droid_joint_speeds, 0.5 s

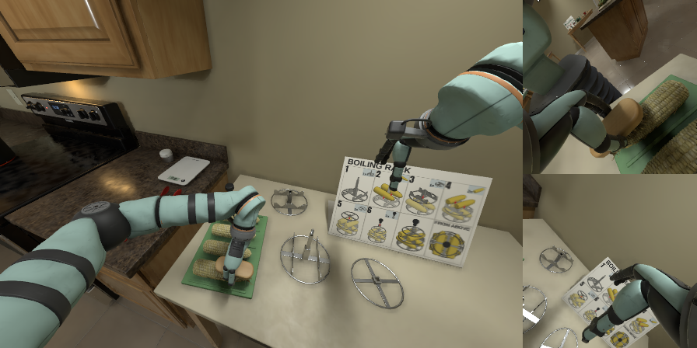R joints 112 99 -78 130 -127 106 -138, 397 -304 1231, 0 1 -100, 94 -34 0, 81, tips 13 -10 103, 18 89 104, 3 89 105. L joints 79 27 -78 90 -120 125 22, 360 47 944, 13 6 -99, 96 -27 10, 38, tips 12 -13 104, 17 -63 105, 4 -63 105. Torso joints 304. Base. Camera 117 -10 1448, 80 -7 -59, -8 -100 0

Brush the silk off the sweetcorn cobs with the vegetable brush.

[0.00, 0.01, 0.00, 0.00, 0.00, -0.01, 0.00, 0.00, 0.000, 0.000, 0.000, 0.000, 0.000, 0.000, 0.000, 0.000, 0.000, 0.04, -0.05, -0.05, -0.14, 0.08, 0.05, -0.12, 0.71, 0.000, 0.000, 0.000, 0.000, 0.000, 0.000, 0.000, 0.000, 0.000, 0.000, 0.000, 0.000, 0.000]
